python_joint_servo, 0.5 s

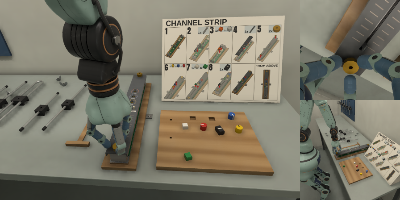R joints 2 11 146 1 16 68, 258 -11 62, 0 0 -100, 34 -94 0, 25, tips 0 -21 146, 18 10 146, -17 10 146. Torso joints 280. Base. Camera -8 -226 404, 76 34 -56, 38 -92 -5
arm.servo_j([0.037, 0.185, 2.550, 0.010, 0.276, 1.179])
arm.gripper.move(0.025)
arm.move_thumb(0.000, -0.021, 0.146)
arm.move_index(0.018, 0.010, 0.146)
arm.move_middle(-0.017, 0.010, 0.146)
torso.move(0.280)
base.move(0.000, 0.000, 0.000)

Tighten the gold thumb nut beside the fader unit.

arm.servo_j([0.041, 0.199, 2.551, 0.014, 0.261, 1.156])
